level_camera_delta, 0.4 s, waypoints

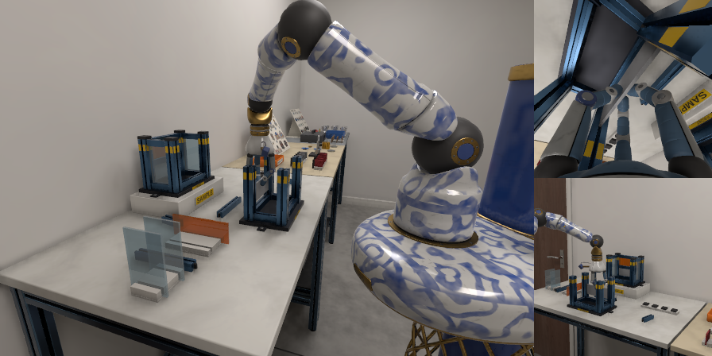R -21 251 833, 0 100 2, -95 -1 31, 7, tips 0 -9 147, 10 7 147, -11 7 147. Base. Camera 355, 0 28 96, 100 -1 0

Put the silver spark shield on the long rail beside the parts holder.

R500520500500500500493t500510495i496493497m503493497 B500500500
